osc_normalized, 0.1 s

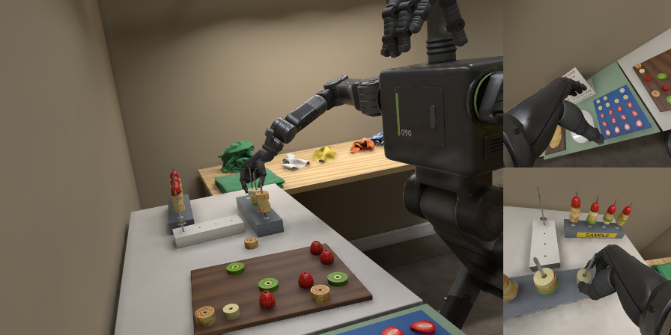R 345 -470 92, 24 29 -93, 77 -64 0, 14, tips 15 27 124, 16 67 125, 7 44 63, -10 42 56, -22 41 51. L 360 327 484, 0 0 -100, -100 1 0, 96, tips 15 12 123, 21 -106 124, 4 -106 125, -13 -107 122, -28 -104 102. Base. Camera 785 761 480, -33 -91 -23, -92 37 -13

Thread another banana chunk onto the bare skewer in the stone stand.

[0.001, 0.006, -0.006, 0.000, 0.000, 0.000, 1.00, -0.006, -0.031, 0.006, -0.006, 0.031, 0.013, 0.000, 0.000, 0.000, 0.006, 0.000, 0.000, 0.000, 0.000, 0.000, 0.000, 0.000, 0.000, 0.000, 0.000, 0.000, -1.00, 0.000, 0.000, 0.000, 0.000, 0.000, 0.000, 0.000, 0.000, 0.000, 0.000, 0.000, 0.000, 0.000, 0.000, 0.000, 0.000, 0.000, 0.000]
